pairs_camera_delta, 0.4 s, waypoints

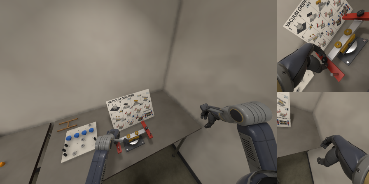R 365 161 504, 0 79 61, 33 -58 75, 44, tips 15 18 124, 24 76 125, 6 76 125, -10 40 66, -22 39 59. L -155 346 665, 0 79 61, 3 61 -79, 29, tips 16 -28 124, 24 -64 125, 6 -79 125, -10 -41 58, -22 -40 53. Base. Camera 805, 0 -79 -61

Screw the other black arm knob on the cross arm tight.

R: position x=+0 y=+0 z=-1 rotation rx=+0.0 ry=+0.0 rz=+0.0 grip=+1 thumb thumb_x=+0 thumb_y=+0 thumb_z=+0 index index_x=+0 index_y=+0 index_z=+0 middle middle_x=+0 middle_y=+1 middle_z=+0 ring ring_x=+0 ring_y=+0 ring_z=+0 little little_x=+0 little_y=+0 little_z=+0 | L: position x=+0 y=-16 z=-12 rotation rx=+0.1 ry=+0.0 rz=+0.0 grip=+8 thumb thumb_x=-1 thumb_y=+7 thumb_z=+0 index index_x=+0 index_y=-9 index_z=+0 middle middle_x=+0 middle_y=+6 middle_z=+0 ring ring_x=+0 ring_y=+0 ring_z=+4 little little_x=+0 little_y=+1 little_z=+4 | base forward=+0 left=+0 turn_left=+0.0
